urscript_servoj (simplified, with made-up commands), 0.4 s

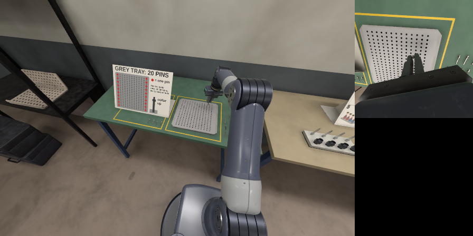R joints -8 55 49 7 68 -15, 682 117 98, 12 13 -98, 36 -93 -8, 7. Torso joints 493. Base. Camera 17 173 665, 62 16 -77, 25 -97 0
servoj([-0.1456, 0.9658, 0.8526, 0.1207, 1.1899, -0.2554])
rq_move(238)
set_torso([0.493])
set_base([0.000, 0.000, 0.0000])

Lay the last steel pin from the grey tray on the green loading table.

servoj([-0.0217, 1.0135, 0.8296, 0.0469, 1.3460, -0.1475])
rq_move(244)
set_base([0.000, 0.000, 0.0003])
